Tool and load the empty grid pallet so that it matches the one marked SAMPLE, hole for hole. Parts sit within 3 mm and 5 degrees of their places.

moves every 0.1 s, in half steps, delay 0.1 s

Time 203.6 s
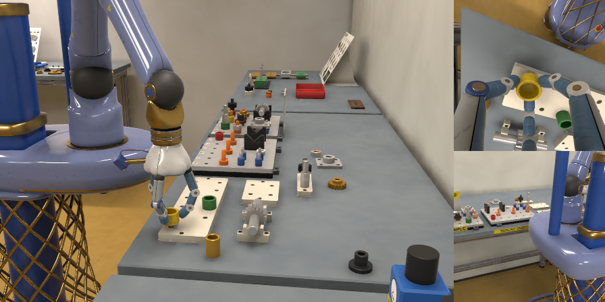C517 R469604477500600499530501595032t500476646i520512646m479512646e431481514

R500492500
hold
hold
R500490500
R500480500
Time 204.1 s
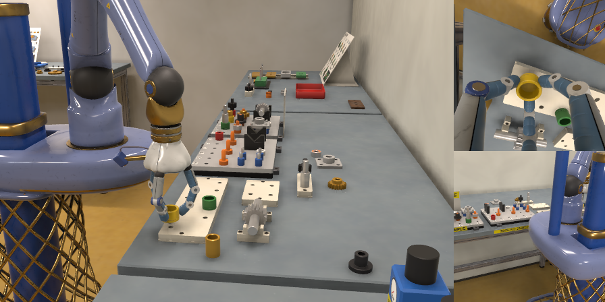C517 R469603477500600499530501595032t500476646i520512646m479512646e431480515

R500476500
R500474500
R500468500
R500464503
R503468512
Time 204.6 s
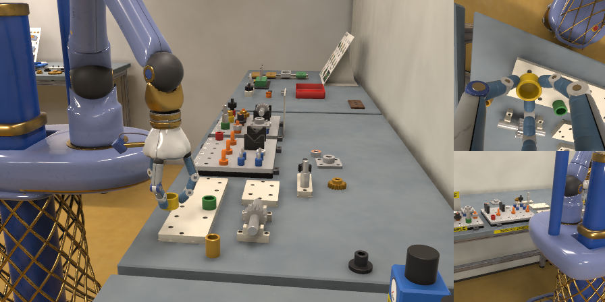C517 R470595477500600498530501595032t500476646i520512646m479512646e429477519

R503474525
R505484539500502500500
R507494546
R510498551
R511498554
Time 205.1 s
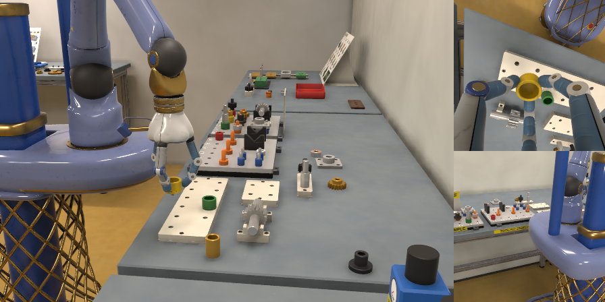C517 R471591487500600498531502595032t500476646i520512646m479512646e428473527

R508498557503502500500
R507500559
R508500560
R510500561
R510500561500502500500
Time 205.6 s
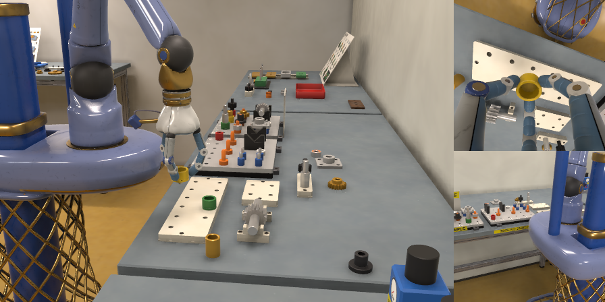C517 R473590503500600499532501595032t500476646i520512646m479512646e428470535

R510500564
R512500566
R512500566502502501500
R512500566
R513498567
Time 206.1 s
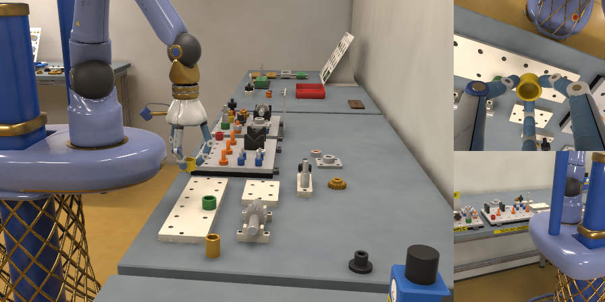C517 R476591520500600498534502594032t500476646i520512646m479512646e428467544

R512500568501502498500
R509502569
R508502570
R508502570
R509500569502502501500
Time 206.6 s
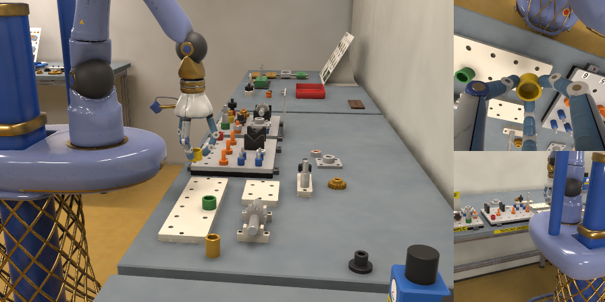C517 R479591539501600498535502594032t500476646i520512646m479512646e428466551

R509500569
R512500568503502500500
R512500568
R512502568
R511504570500502500500
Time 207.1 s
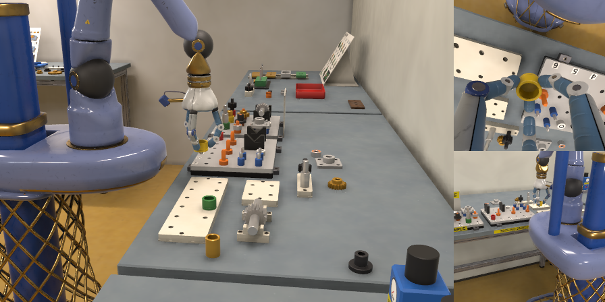C517 R482591558500600498536501593032t500476646i520512646m479512646e429466555

R511500570e518504499
R511498570
R512498566503502500500
R512498563
R511500560
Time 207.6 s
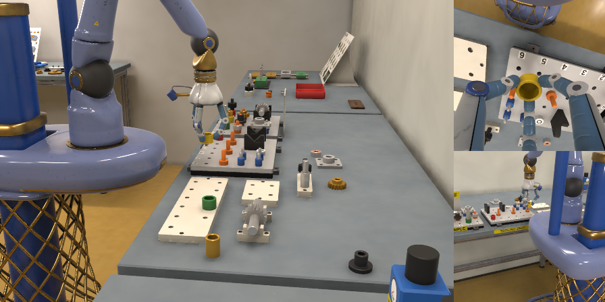C517 R485591577500600498538502593032t500476646i520512646m479512646e435467556

R511502557
R511502557501502498500
R511500557
R510500551
R510500546
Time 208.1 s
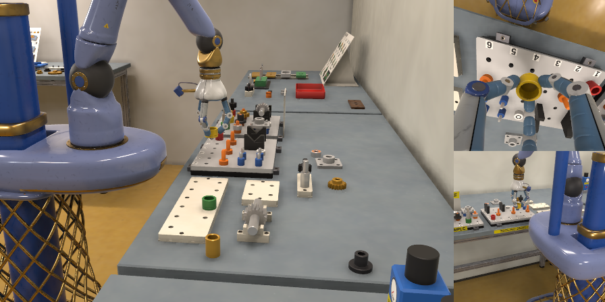C517 R487591593500600498539502592032t500476646i520512646m479512646e442469558

R509500543
R506502541
R504508534
R503514528
R502522517
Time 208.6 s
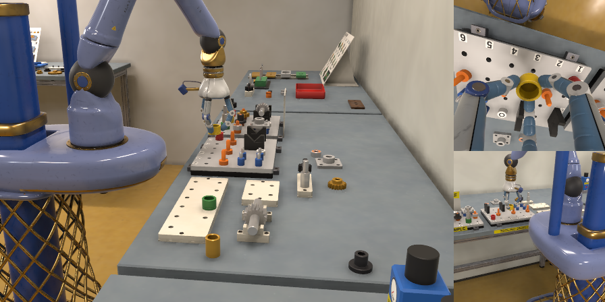C517 R489593603500600498539501592032t500476646i520512646m479512646e449472561

R499526507
R500524500t500515493i482490491m518488491
R498518499
R500510497500502500500
hold
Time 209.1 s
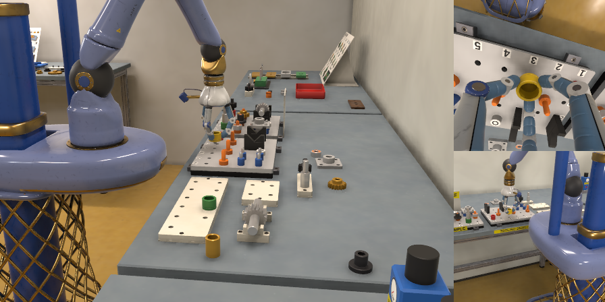C517 R489599605500600499539501592032t500476646i520512646m479512646e454474563

hold
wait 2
R500502500
R500504500
R498506499
R498506499
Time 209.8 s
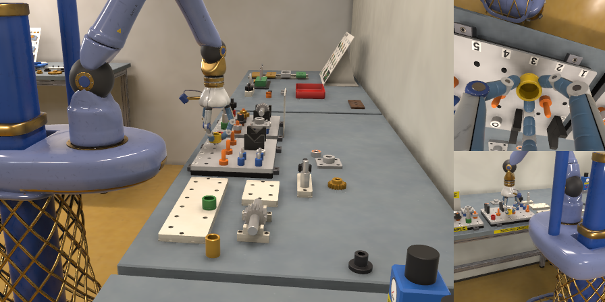C517 R489599605500600499539501592032t500476646i520512646m479512646e455475563

R498506499
R500506500
R500504500
hold
R500500500
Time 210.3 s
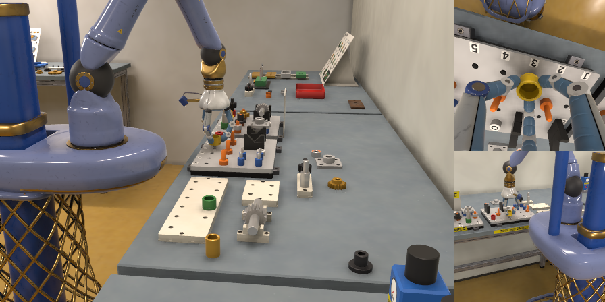C517 R489601604500600499539501592032t500476646i520512646m479512646e456475564

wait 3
R500500500
R500502500m519489490
R500504500
R500506500
R499506502
R499506502
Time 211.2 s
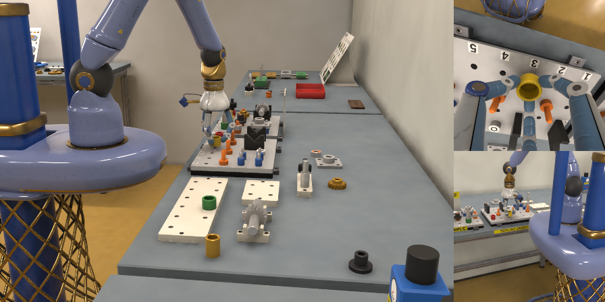C517 R489602605500600499539501592032t500476646i520512646m479512646e457476564

R500508500
R498508499
R498506499
R500506500
R500506500
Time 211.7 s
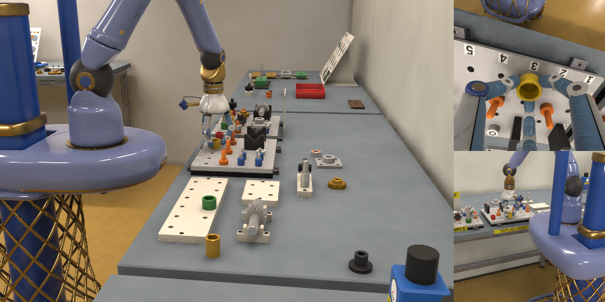C517 R489604605500600499539501592032t500476646i520512646m479512646e458477565

R501504498
hold
hold
R500500500
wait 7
R500500500t500514494i483490492m518489491
Rt500507498i492495497m509495497
Rt500499500i500500501m500500501
Ri501500500m499500500
Rt500499500i501501500m499501500
Rt500498499i502501499m499501499
Rt500497500i503502500m498502500
